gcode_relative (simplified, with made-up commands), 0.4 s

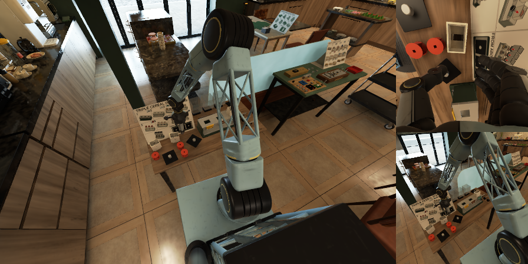R 654 119 144, 4 -1 -100, 100 -4 4, 67, tips 0 -46 176, 30 44 178, 0 44 178, -30 44 178. Base. Camera 11 182 937, 57 -18 -80, -30 -96 0

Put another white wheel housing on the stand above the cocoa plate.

G91 G1 X-5.3 Y52.2 Z-21.6 A-0.1 B0.2 C-0.9 S68.1
